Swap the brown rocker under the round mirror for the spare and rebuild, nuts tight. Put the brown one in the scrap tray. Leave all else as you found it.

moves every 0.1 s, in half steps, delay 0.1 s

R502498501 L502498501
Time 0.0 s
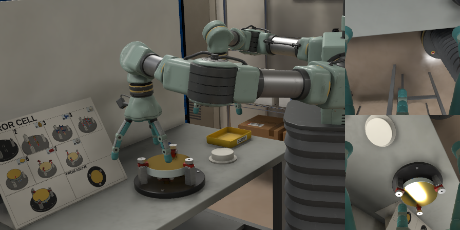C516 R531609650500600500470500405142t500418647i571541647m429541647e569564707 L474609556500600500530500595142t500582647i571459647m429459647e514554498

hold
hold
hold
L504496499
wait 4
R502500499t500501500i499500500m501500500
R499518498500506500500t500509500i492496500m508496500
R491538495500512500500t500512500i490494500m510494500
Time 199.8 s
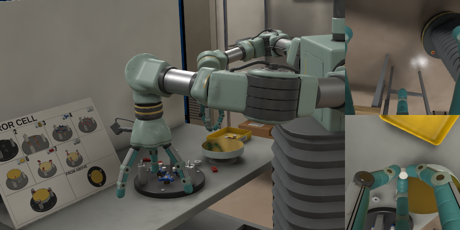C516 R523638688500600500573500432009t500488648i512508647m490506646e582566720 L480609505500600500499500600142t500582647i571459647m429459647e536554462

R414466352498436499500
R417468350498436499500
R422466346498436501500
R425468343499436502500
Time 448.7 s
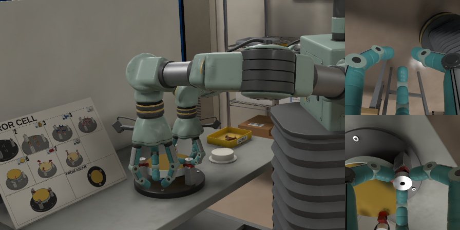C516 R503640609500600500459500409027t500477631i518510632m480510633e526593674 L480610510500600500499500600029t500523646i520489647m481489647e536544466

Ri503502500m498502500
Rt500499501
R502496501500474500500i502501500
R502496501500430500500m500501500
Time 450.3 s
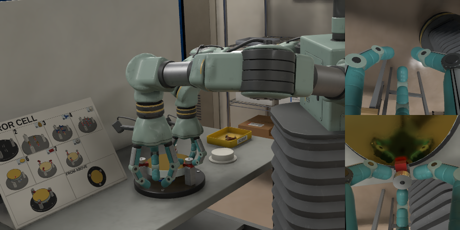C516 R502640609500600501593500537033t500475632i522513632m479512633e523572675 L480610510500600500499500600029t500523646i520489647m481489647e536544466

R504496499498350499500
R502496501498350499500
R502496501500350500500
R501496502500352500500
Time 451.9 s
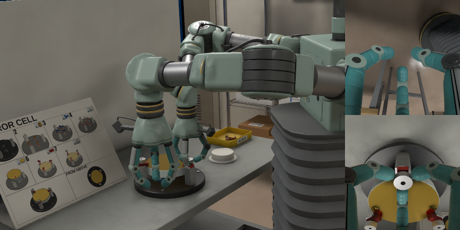C516 R502640609500600500407500463025t500480632i518511632m482510633e522552670 L480610510500600500499500600029t500523646i520489647m481489647e536544466

Rt500503500i496497500m504498500
Rt500498500i496497500m500500499
Rt500500499i497499498m503498498
Rt500503497i494497495m507496495
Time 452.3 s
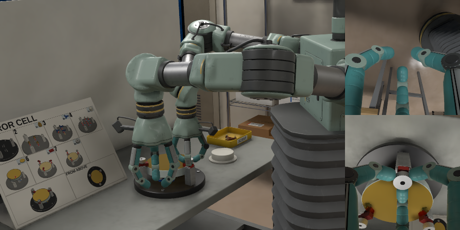C516 R502640608500600500409500458023t500480633i516509633m483510633e522552669 L480610510500600500499500600029t500523646i520489647m481489647e536544466

R503498503500508500500t500503498i497498497m505498497
R503498503500546500500i497498498
R503496503500592500500i496498497m505497497
R504498501500628500500t500503499i494498497m506496497
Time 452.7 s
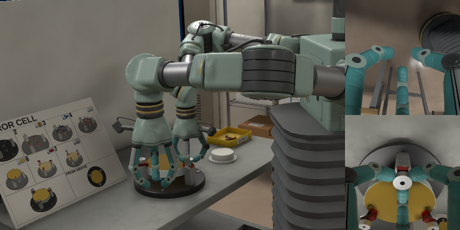C516 R502640609501600500403501477021t500481632i517509632m484510632e522553670 L480610510500600500499500600029t500523646i520489647m481489647e536544466

R504498501500644500500i493497496
R504496501500648500500t500504498i492497496m506495496
R504496501500648500500t500504498i491496495m507495495
R504496501502650501500m508495495
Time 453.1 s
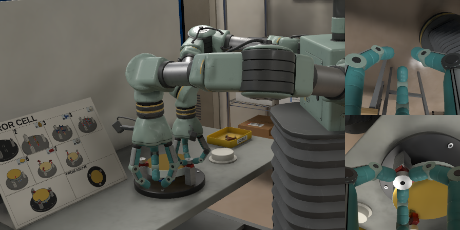C516 R502640609501600500416501555021t500481632i516509632m484509632e522557672 L480610510500600500499500600029t500523646i520489647m481489647e536544466

R504496501502650501500
R504496501502650501500
R504496501499650502500t500505497i491497495m507495495
R504496499499650502500
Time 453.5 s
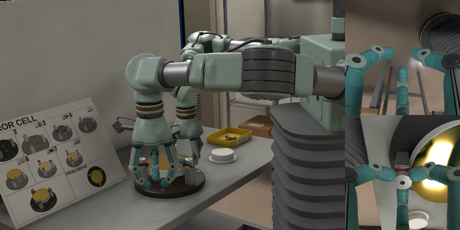C516 R502640609501600500485500599020t500481632i516509632m485509632e522562673 L480610510500600500499500600029t500523646i520489647m481489647e536544466

R504496499499650502500
R504496499500650500500
R504496499500648500500
R504496499500648500500
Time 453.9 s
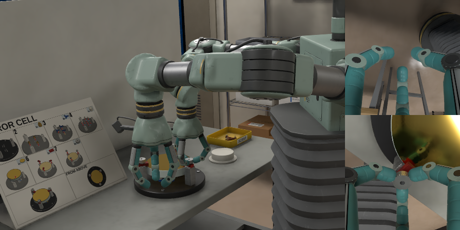C516 R502640608500600500563500578020t500481632i516509632m485509632e523568675 L480610510500600500499500600029t500523646i520489647m481489647e536544466

R506496502500650500500
R504496501500650500500
R504496501500650500500
R504496501500650500500e503550497
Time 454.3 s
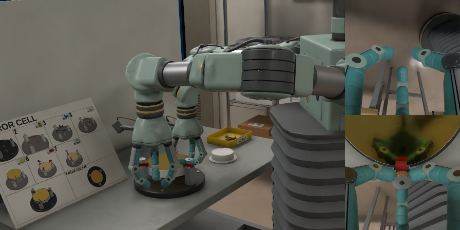C516 R502640609500600500600500505020t500481632i515509632m484508632e524574676 L480610510500600500499500600029t500523646i520489647m481489647e536544466

R504496501500650500500
R504496501500650500500
R502496501502648501500
R502496501502648501500
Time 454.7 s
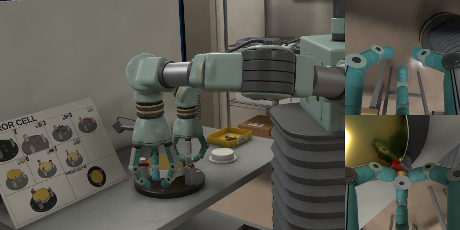C516 R502640609500600500571500429020t500481632i515509632m484508632e524582676 L480610510500600500499500600029t500523646i520489647m481489647e536544466

R502496501500648500500
R502496501500650500500i493496496m509497495
R502496501500644500500t500504498i495497497m507497496
R504496501500616500500t500501499i498499499m502499499
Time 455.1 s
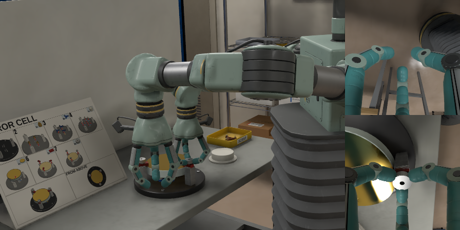C516 R502640608500600500495500400020t500481632i515509632m484509632e525589674 L480610510500600500499500600029t500523646i520489647m481489647e536544466

R504496501500582500500t500499500i500501500m499500500
R504496501500546500500t500498500i501501500m498500500
Rt500496500i502502500m497501500
Rt500495500i503502499m497501499
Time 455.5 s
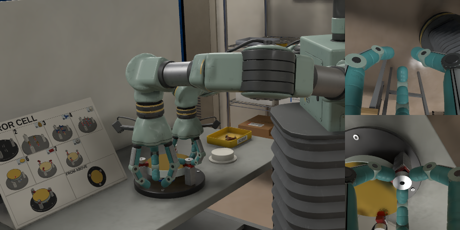C516 R502640608500600500460500408025t500479632i517510632m481510633e526592674 L480610510500600500499500600029t500523646i520489647m481489647e536544466

Rt500497500m497501499
Ri503502500
Rm499501500
R502498501499474502500t500499501i502501501m499501501
R502498501500430500500
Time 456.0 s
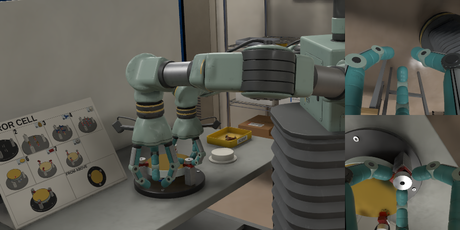C516 R502640609501600500459501409032t500476632i520512632m479511632e526592674 L480610510500600500499500600029t500523646i520489647m481489647e536544466

R501496502500388500500
R501496502500364500500
R501496502498354499500
R504498501498352499500
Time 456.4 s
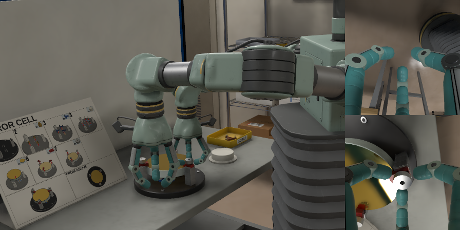C516 R502640609500600501517501401033t500475633i521513633m478512633e525585675 L480610510500600500499500600029t500523646i520489647m481489647e536544466

R502498501500350500500
R502498501500352500500
R502496501500352500500
R502496501500352500500
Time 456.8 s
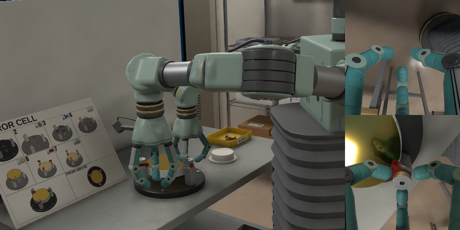C516 R502640609500600500585500447033t500475633i521513633m478512633e524578675 L480610510500600500499500600029t500523646i520489647m481489647e536544466

R502496501500350500500
R504498501500350500500
R504498501498350499500
R504498501498350499500
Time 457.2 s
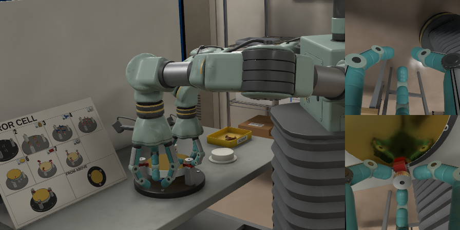C516 R502640609500600501596500527033t500475633i521513633m478512633e523571675 L480610510500600500499500600029t500523646i520489647m481489647e536544466

R502496501500352500500
R502496501499352502500
R502496501499352502500
R502496501500350500500
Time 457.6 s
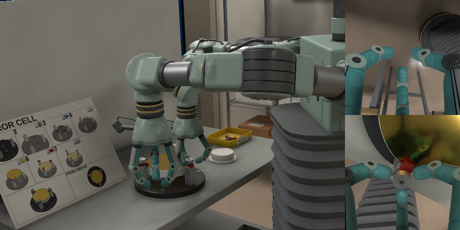C516 R502640609500600500544500590033t500475633i521513633m478512633e523565674 L480610510500600500499500600029t500523646i520489647m481489647e536544466

R502496501500350500500
R502498501500350500500
R504500501500352500500
R504500501500352500500
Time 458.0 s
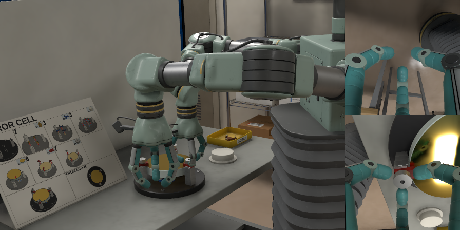C516 R502640609500600500463500593033t500475633i521513633m478512633e522560673 L480610510500600500499500600029t500523646i520489647m481489647e536544466

R502500501500350500500
R500498500500350500500
R500498500500350500500
R502498501500352500500
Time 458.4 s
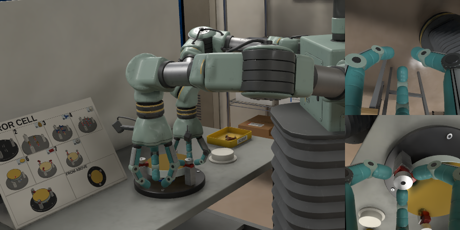C516 R502640608500600500406500535033t500475633i521513633m478512633e522555671 L480610510500600500499500600029t500523646i520489647m481489647e536544466

R504498501500370500500t500506500i496497500m505498500
R504496501500400500500
R504498501500438500500i496497500m505498500
R502496501500468500500t500504500i495497500m505497500
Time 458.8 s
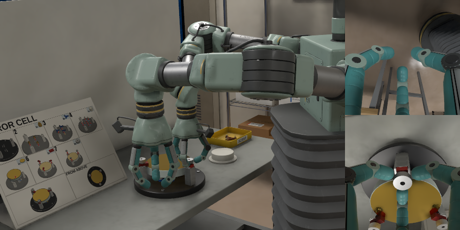C516 R502640608500600500406500467025t500480633i518510633m482510633e522552670 L480610510500600500499500600029t500523646i520489647m481489647e536544466

Rm501500500
Rt500499499i499500499m501499499
Rt500501498i496498497m505498497
Rt500503497i494496495m508496495
